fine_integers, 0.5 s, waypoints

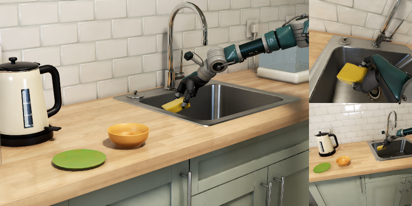R 490 -629 911, 37 17 -91, 41 -91 -1, 46, tips 18 15 125, 21 76 126, 2 76 124, -10 41 66, -22 39 60. Camera 459 1236 1397, 7 -97 -25, -100 -7 0
48991,-62874,91117,-29207,-6214,-6177,4640,1824,1470,12489,2087,7590,12606,220,7631,12398,-970,4059,6614,-2151,3911,5981

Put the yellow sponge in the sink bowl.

49084,-62814,80591,-29235,-6207,-6174,3160,1838,2042,12441,2085,7212,12567,219,7467,12383,-971,4062,6621,-2136,3910,5990
